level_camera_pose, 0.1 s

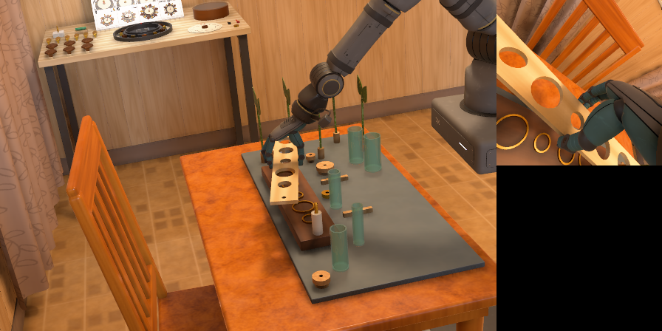R 9 707 1468, 0 100 2, -100 0 7, 53, tips 12 7 104, 18 72 105, 4 73 105. Base. Camera 845, -5 43 90, 99 11 0
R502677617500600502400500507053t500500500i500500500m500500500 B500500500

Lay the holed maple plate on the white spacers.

R504677618500600502400500498038t502521497i500487499m500491499
